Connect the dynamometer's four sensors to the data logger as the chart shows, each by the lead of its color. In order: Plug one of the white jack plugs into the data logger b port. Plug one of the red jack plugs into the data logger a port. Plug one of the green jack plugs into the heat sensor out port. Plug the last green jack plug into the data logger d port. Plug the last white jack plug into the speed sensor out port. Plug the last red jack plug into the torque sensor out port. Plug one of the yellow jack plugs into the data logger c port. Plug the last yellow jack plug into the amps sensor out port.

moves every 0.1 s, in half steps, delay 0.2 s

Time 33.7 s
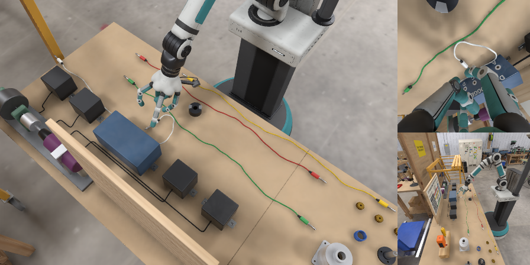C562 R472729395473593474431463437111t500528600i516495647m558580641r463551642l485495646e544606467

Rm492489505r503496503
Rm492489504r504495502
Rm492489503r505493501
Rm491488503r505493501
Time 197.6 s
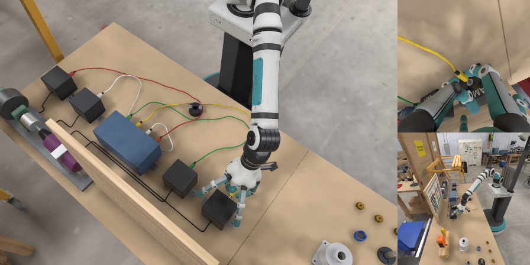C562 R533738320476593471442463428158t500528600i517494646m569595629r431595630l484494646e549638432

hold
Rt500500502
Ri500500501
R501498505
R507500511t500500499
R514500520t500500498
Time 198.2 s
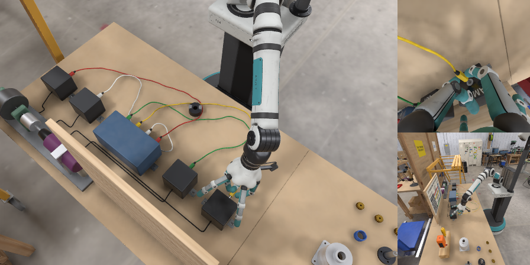C562 R533738320476593471442463428158t500527599i516495647m569595629r431595630l485495646e550638432

R518500525t500500499
R517500527
R508500517t500500502
hold
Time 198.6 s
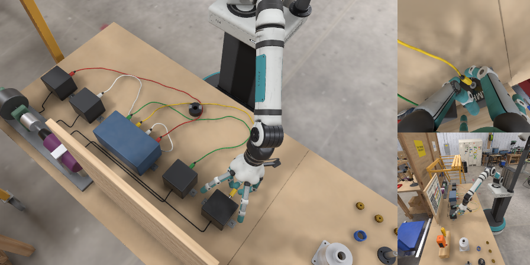C562 R537739325476593471442463428158t500528598i516495647m569595629r431595630l485495646e551634434

hold
Rt500500498
Ri494502500l506502500
Rt500500499i491503497l508503498
R501498503i490503496l509503497
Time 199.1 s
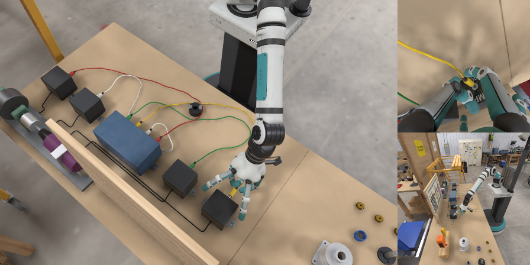C562 R537739325476593471442463428158t500528599i516495647m569595629r431595630l485495646e551634434

Rt500500502i489504494l510504495
Ri488504493l511504493
Rl512503493
Rt500500498
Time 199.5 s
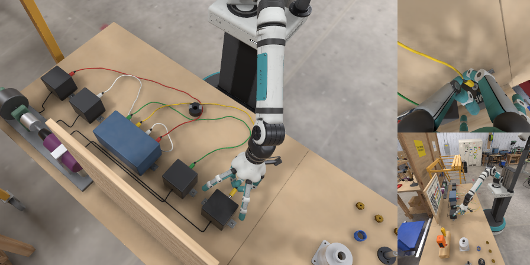C562 R537739325476593471442463428158t500528599i509497646m569595629r431595630l491498645e551634434

Rl511501493
Rt500500499
hold
hold
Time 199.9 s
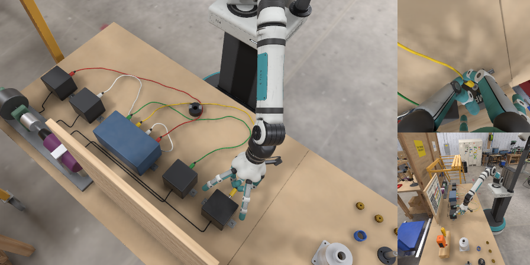C562 R537739325476593471442463428158t500528598i509498645m569595629r431595630l491498645e551634434

R495494497
R489492491
R487490487
R487492487
R486490484498500499500
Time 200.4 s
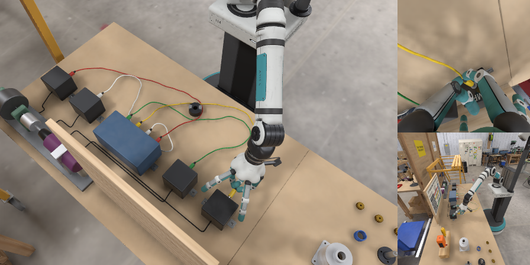C562 R536739324476593471442463427158t500528598i508497645m569595629r431595630l491497645e551634434

R484490483
R483490482
R483492482t500500502
R481492481i489510492
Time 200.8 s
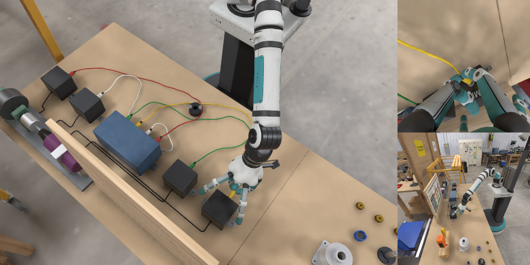C562 R534738322477593472442464427158t500528598i509492646m569595629r431595630l491491646e550637432

R481494481t500500499i489512492
hold
Ri489511493
R496496500t500500501
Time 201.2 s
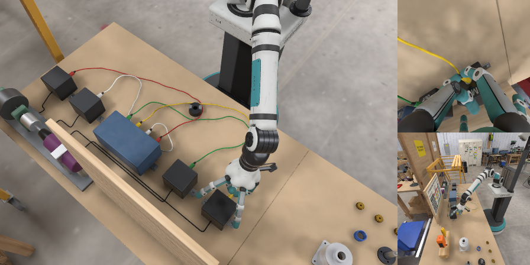C562 R532738319477593472442464427158t500528599i509490646m569595629r431595630l491490646e549639431

R502500508
R506502513
R509502515
R506500513t500500499i488505493l510503494
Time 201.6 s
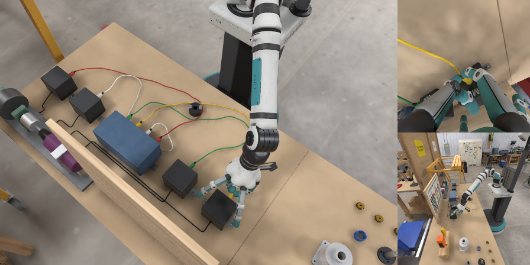C562 R533738320477593471442463427158t500528599i509494647m569595629r431595630l491494645e549638431

Ri488502494l510499495
Ri488500494
Rl509498495
Rt500500502i506498501l494498501
hold
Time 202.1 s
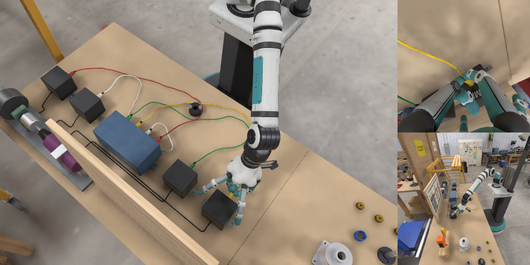C562 R534738321477593471442463428158t500528598i510498647m569595629r431595630l492498644e550636433

hold
R501498503t500500498i506498500l494498500
Ri502498500l496499501
Rl498499501
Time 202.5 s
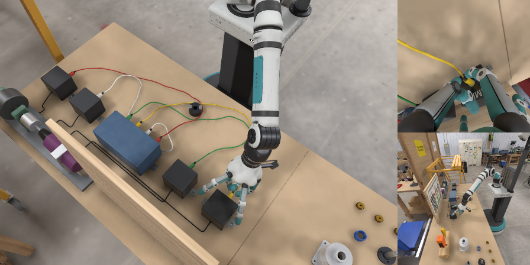C562 R534738322477593471442463428158t500528600i515497647m569595629r431595630l487496645e550636433

Rt500500501i499499500
hold
Rt500500502
Rt500500501
Rt500500499
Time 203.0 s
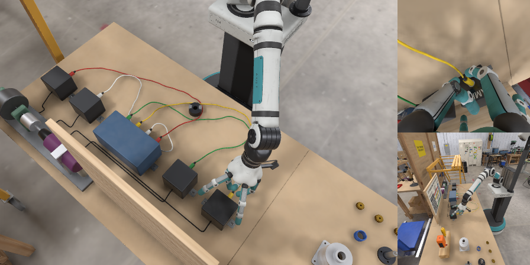C562 R534739322477593471442463428158t500528599i516495647m569595629r431595630l484495646e550636433

Rt500500498
Rl500500501
R501494503t500500501
R504478509
R509460515t500500502l501500500
R518446528
R527442540t500500498
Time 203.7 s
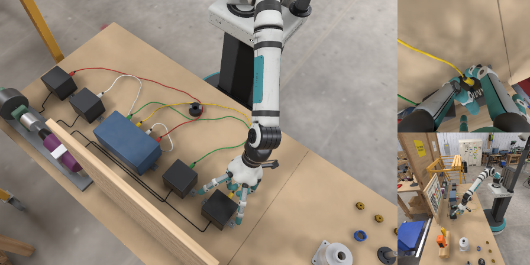C562 R534737322477593471442463428158t500528599i516495647m569595629r431595630l484495647e550635433

R535434550
R540432553
R528454536t500500501
R509482515
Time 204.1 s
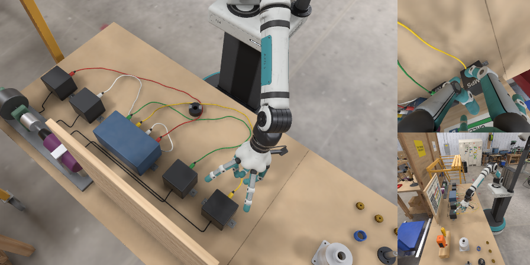C562 R540725329477593470442462428158t500528598i516495647m569595629r431595630l485495647e552625442

Rt500500502
hold
R501492505t500490515i512496500m483476517r517477516l487496500
R516462524t500461539i517494499m453434518r548434517l482494500
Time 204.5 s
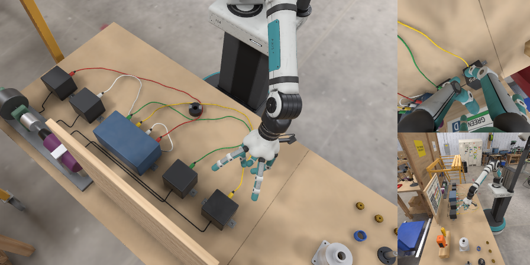C562 R544720334477593471442463428158t500528600i516495647m569595629r431595630l485495647e554621446

R531430545t500439543i519494500m462447515r538448514l481494500
R538414553t500449528i516495500m475465501r525465501l484495500
R534420549t500467510i513496500m494491497r506492497l487496500
R526438537t500478503i512496500m501501498r499501499l488496500
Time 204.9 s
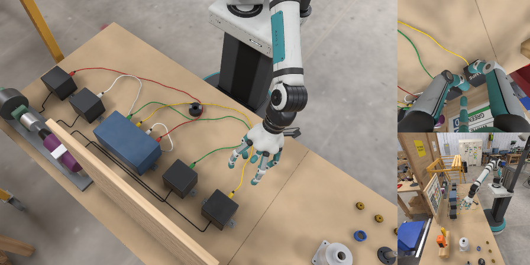C562 R547712338477593471442463428064t500492637i530490646m533546650r467545649l470490647e555616451

R518456528t500483500i512496500m504506499r496506500l488496500
R511476516t500484499i511496500m506509500r494508500l489496500
Rt500487499i511496500m507509500r493509500l489496500
Rt500488500i511496500m507509500r493510500l489496500
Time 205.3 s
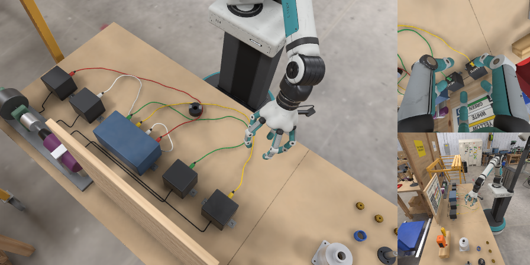C562 R553698346477593470442462428083t500451647i547485647m529540647r471540647l453485647e556609462

Rt500489500i511497500m507509500r493510500l489496500
Rt500489500i511497500m507509500r493509500l489496500
Rt500489500i511497500m507510500r493509500l489497500
Rt500489500i511496500m507510500r493509500l489497500
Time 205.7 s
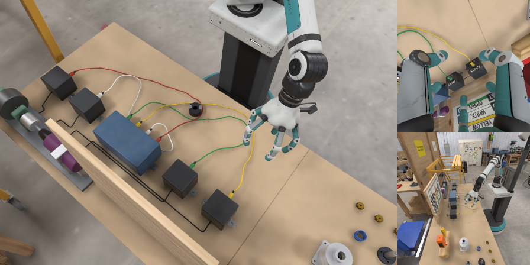C562 R554698346477593471442463428112t500435647i560480647m538551647r462552647l440480647e556609462

Rt500488499i511496499m506509499r493509499l489497499
Rt500490499i511496499m506509499r494509499l489496499
Rt500490500i511497500m506509500r494509500l489496500
Ri510497500m506508500r494509500l490497500
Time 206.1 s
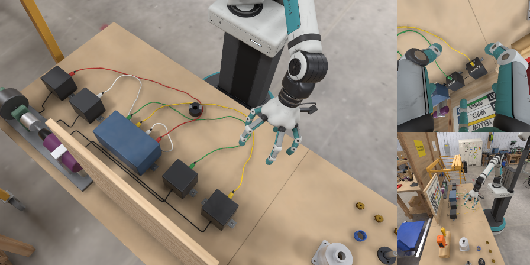C562 R554698346477593471442463428138t500423647i572476647m545562647r455562647l428477647e556609462

Rt500497501r496505500
Rt500497500
hold
hold
